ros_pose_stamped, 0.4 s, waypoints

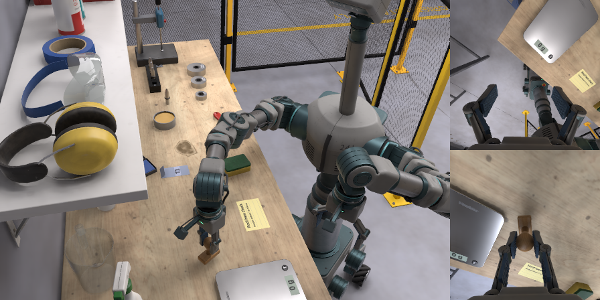R 671 -81 82, 0 0 -100, -13 -99 0, 28. L 543 209 219, 0 0 -100, 0 -100 0, 96. Camera 1238 383 1025, -62 -46 -64, -61 79 2
right_pose: {position: {x: 0.6711, y: -0.0812, z: 0.0816}, orientation: {x: -0.998, y: 0.065, z: -0.001, w: 0.000}}
right_gripper: {position: 0.0284}
left_pose: {position: {x: 0.5430, y: 0.2090, z: 0.2194}, orientation: {x: 1.000, y: 0.000, z: -0.001, w: 0.000}}
left_gripper: {position: 0.0960}

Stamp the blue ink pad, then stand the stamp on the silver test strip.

right_pose: {position: {x: 0.6623, y: -0.1084, z: 0.1107}, orientation: {x: -0.998, y: 0.065, z: -0.001, w: 0.000}}
right_gripper: {position: 0.0196}
left_pose: {position: {x: 0.5429, y: 0.2092, z: 0.2193}, orientation: {x: 1.000, y: 0.000, z: -0.001, w: 0.000}}
